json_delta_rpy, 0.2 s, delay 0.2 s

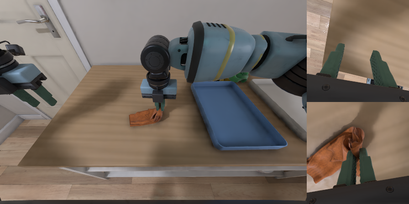R 494 -27 823, -1 -9 -100, -14 -99 9, 8. L 461 361 892, 0 0 -100, 8 -100 0, 45. Base. Head 0 49. Camera 240 0 1142, 66 0 -75, 0 -100 0

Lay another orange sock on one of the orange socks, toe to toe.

{"right": {"position": {"x": -3.2, "y": 15.5, "z": 1.2}, "rotation": {"roll": -3.2, "pitch": 0.2, "yaw": 3.9}}}
